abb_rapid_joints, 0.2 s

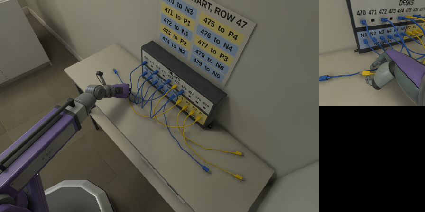R joints -32 84 37 -24 -35 85, 645 355 39, 27 58 -77, 91 -42 0, 8, tips 15 28 121, 15 67 123, 6 37 87, -9 31 78, -19 32 70. Torso joints 542. Base. Camera 419 -312 873, 33 46 -82, 85 -52 5
MoveAbsJ [-32.3,83.6,37.3,-23.7,-35.0,84.6], vmax, fine, tool0;
g_MoveTo 8.4;
Set_thumb [14.9,28.3,121.4];
Set_index [15.3,66.9,122.7];
Set_middle [5.8,36.6,86.5];
Set_ring [-8.7,31.3,77.9];
Set_little [-18.6,32.1,70.3];
Set_torso [542.0];
Set_base [0.0,0.0,0.0];

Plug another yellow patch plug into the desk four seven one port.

MoveAbsJ [-32.7,82.1,54.0,-25.2,-33.8,86.8], vmax, fine, tool0;
Set_thumb [14.6,28.2,121.6];
Set_index [14.6,66.8,122.5];
Set_middle [5.8,36.6,86.6];
Set_ring [-8.4,31.3,77.0];
Set_little [-17.5,32.1,70.0];
